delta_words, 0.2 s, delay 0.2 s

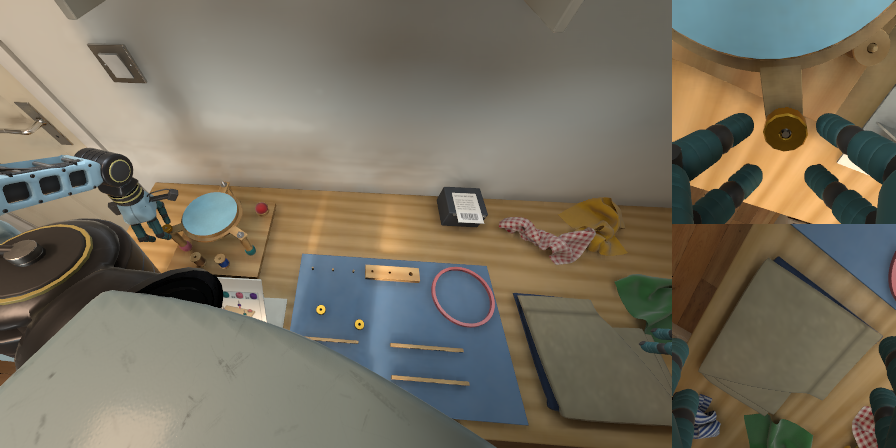R 542 437 6, 0 100 0, -52 0 85, 112, tips 19 -66 131, 19 66 131, -19 66 131, -19 -66 131. L -472 580 354, -8 100 -4, 37 0 -93, 37, tips 19 27 131, 19 -26 131, -19 -22 131, -19 22 131. Base. Head 29 57. Camera 719, 0 84 54, 100 0 0

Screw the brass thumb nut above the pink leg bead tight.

R right 0i500500500r500500500 L left 2 up 1 near 1 close 7t500495500i500504500m500500500r500500500 B500500500 E500499
